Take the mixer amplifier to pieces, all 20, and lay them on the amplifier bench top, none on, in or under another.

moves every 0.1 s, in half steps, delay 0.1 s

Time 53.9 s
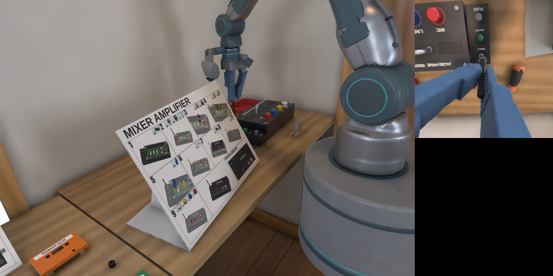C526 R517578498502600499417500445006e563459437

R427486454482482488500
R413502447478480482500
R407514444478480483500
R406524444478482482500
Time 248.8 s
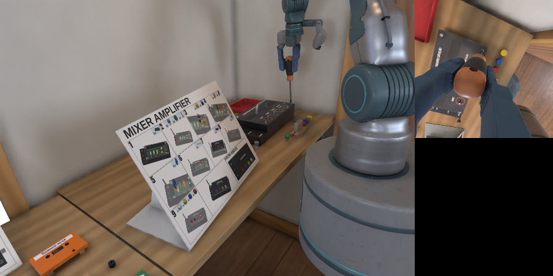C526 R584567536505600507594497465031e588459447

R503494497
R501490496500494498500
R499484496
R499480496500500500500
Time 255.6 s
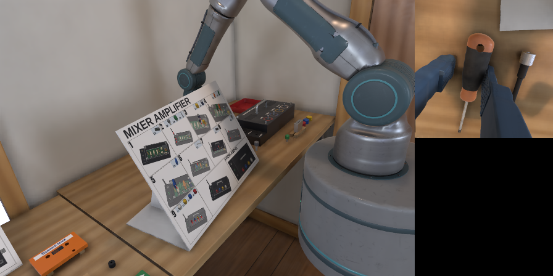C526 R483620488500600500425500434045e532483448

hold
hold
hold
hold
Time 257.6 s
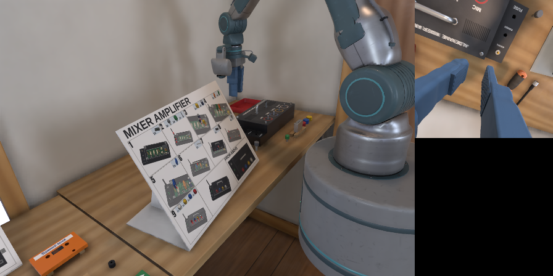C526 R525579512499600500459499409026e566462444

R564504534501430497500
R560506532502430498500
R557506529502430498500
R553506526502430500500
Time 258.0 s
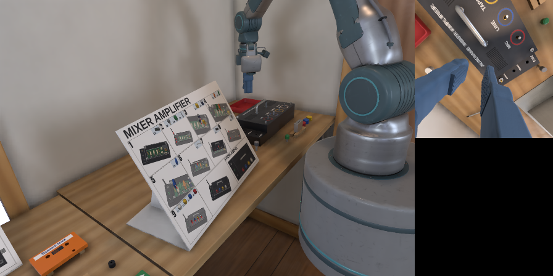C526 R538581520500600500511500401026e571463448

R548512525500430500500
R543516522501430498500
R537522520501432498500
R529524514503438499500
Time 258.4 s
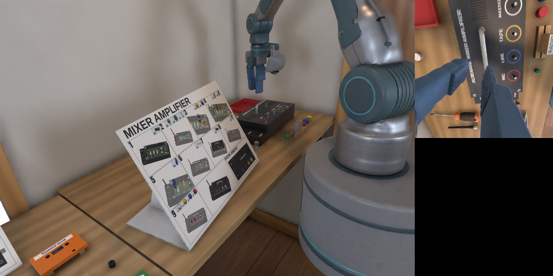C526 R549584526500600499559499419026e574465453

R518524507503456500500
R508522500501474499500
R503514497500488500500
hold
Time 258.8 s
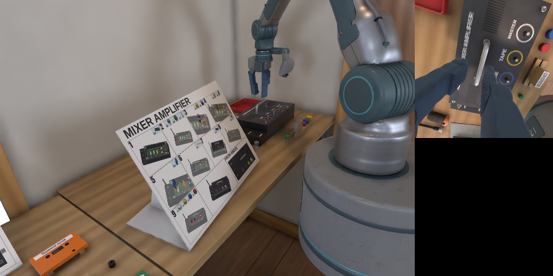C526 R552590527500600500580500440026e574467456

hold
hold
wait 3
R499496496
hold
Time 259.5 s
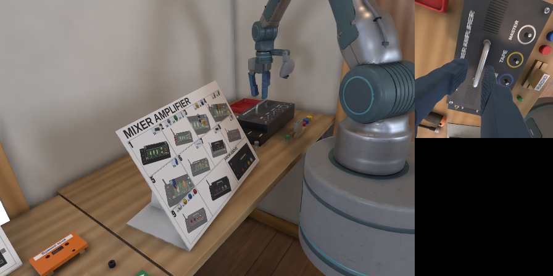C526 R552590527500600500580500440026e574466456

hold
hold
R500516497
R499532496
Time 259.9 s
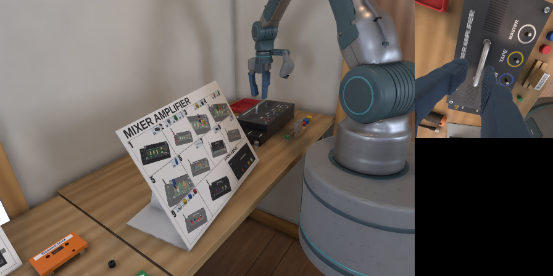C526 R552591527500600500580500440026e574467456

R499536498
R499528498
R500520497
R502514496
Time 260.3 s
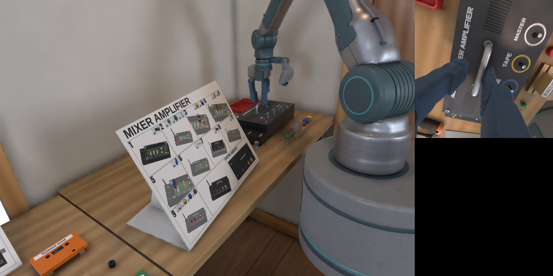C526 R552598527500600500580500440026e573470460

R499508498
R497504500
hold
hold
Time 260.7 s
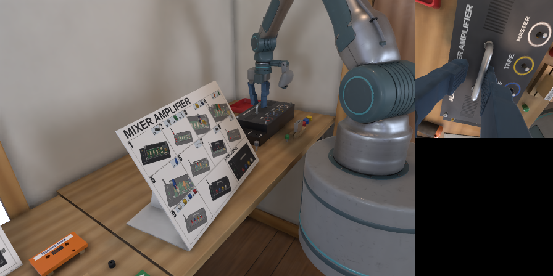C526 R551600527500600500580500440026e573471461

R502498499502500499475
hold
R500498497500500500500
hold
hold
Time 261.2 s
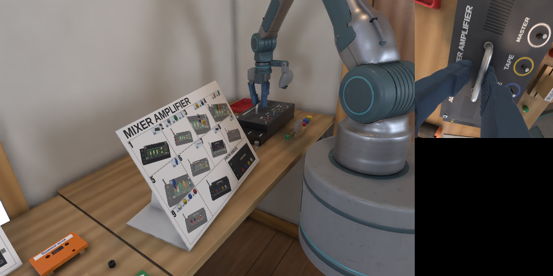C526 R551600527500600500580500440009e573471461

hold
R500496497
R500494497
R499492498
R499486498
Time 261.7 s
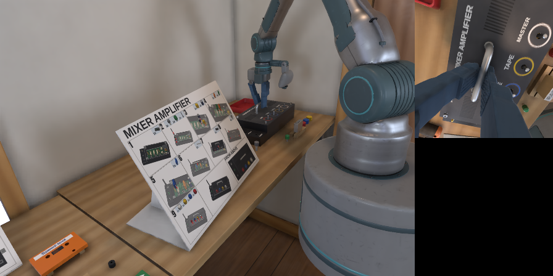C526 R551600527500600500580500440009e573471460

R502482499
R502486499
R502490499
hold
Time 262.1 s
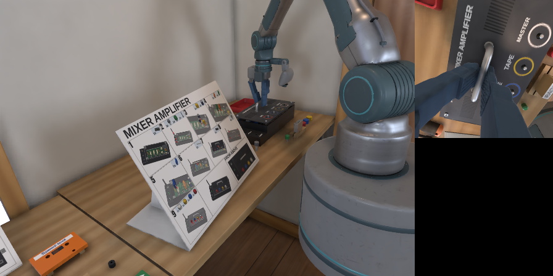C526 R552598528500600500580500440009e573470460

hold
hold
R499486496
R499476496
R499464496
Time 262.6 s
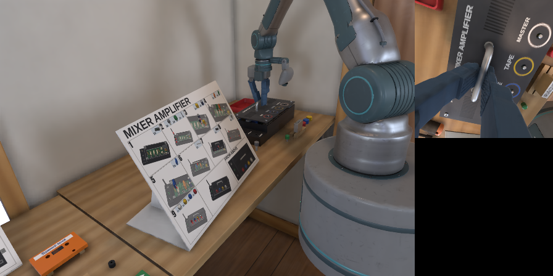C526 R551596527500600500580500440009e573469458

R495458496
R475456494
R450460490
R421470484
